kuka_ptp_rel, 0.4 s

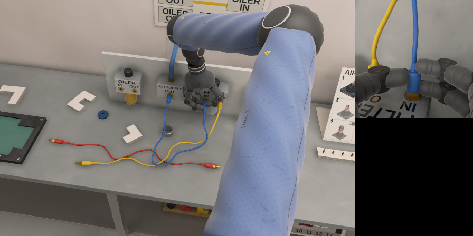R joints 107 13 -133 73 -70 20 57, 924 -200 1014, -2 -25 -97, 2 97 -25, 8, tips 0 -16 157, 15 11 160, -15 17 160. Torso joints 812. Base. Camera 76 -196 1883, 66 8 -75, 16 -99 3

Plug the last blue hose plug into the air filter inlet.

GRIP(33.1)
SET_thumb({thumb_x 0.0, thumb_y -30.9, thumb_z 13.8})
SET_index({index_x 0.0, index_y 32.3, index_z 10.0})
SET_middle({middle_x 0.0, middle_y 25.5, middle_z 8.8})
